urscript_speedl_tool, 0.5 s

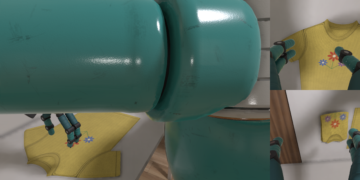R 133 122 971, -4 100 -1, -48 -3 -88, 126, tips 0 -75 146, 12 74 147, -12 74 147. L -225 308 407, 0 100 0, -88 0 47, 79, tips 0 49 145, 12 -47 147, -12 -47 147. Base. Camera 1229, 0 37 93, 100 1 0

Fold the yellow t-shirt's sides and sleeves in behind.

speedl(in_tool([0.055, -0.056, 0.085, -0.16, -0.05, -0.15]), a=5) # right
rq_move(0) # right
set_thumb([0.000, 0.000, 0.000]) # right
set_index([0.000, 0.000, 0.000]) # right
set_middle([0.000, 0.000, 0.000]) # right
speedl(in_tool([0.000, 0.000, 0.000, 0.00, 0.00, 0.00]), a=5) # left
rq_move(94) # left
set_thumb([0.000, 0.000, 0.000]) # left
set_index([0.000, 0.000, 0.000]) # left
set_middle([0.000, 0.000, 0.000]) # left
set_base([0.000, 0.000, 0.000])
